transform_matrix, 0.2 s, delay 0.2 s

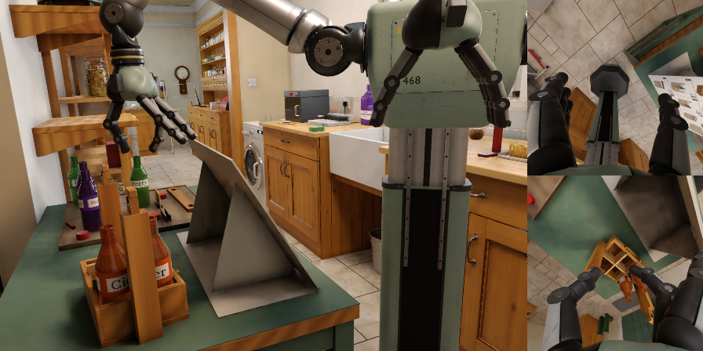R 418 -563 1123, 1 2 -100, -12 99 2, 40, tips 0 -30 145, 23 102 129, 0 28 147, -23 101 131. L 484 -41 1176, 0 0 -100, 0 -100 0, 126, tips 0 76 145, 23 -74 147, 0 -74 147, -23 -74 147. Base. Camera 1054 -96 1227, -92 -31 -23, -31 95 -5
right matrix: -0.992 -0.123 0.011 0.418 -0.123 0.992 0.021 -0.563 -0.013 0.019 -1.000 1.123; gripper: 0.040; thumb: 0.000 -0.030 0.145; index: 0.023 0.102 0.129; middle: 0.000 0.028 0.147; ring: -0.023 0.101 0.131
left matrix: 1.000 0.000 -0.003 0.484 0.000 -1.000 0.001 -0.041 -0.003 -0.001 -1.000 1.176; gripper: 0.126; thumb: 0.000 0.076 0.145; index: 0.023 -0.074 0.147; middle: 0.000 -0.074 0.147; ring: -0.023 -0.074 0.147
base: 0.000 0.000 0.000

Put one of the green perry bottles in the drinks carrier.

right matrix: -0.988 -0.157 0.002 0.338 -0.157 0.988 0.014 -0.624 -0.004 0.013 -1.000 1.125; gripper: 0.041; index: 0.023 0.102 0.130; middle: 0.000 0.029 0.147; ring: -0.023 0.103 0.129
left matrix: 1.000 0.000 -0.002 0.484 0.000 -1.000 0.002 -0.041 -0.002 -0.002 -1.000 1.176
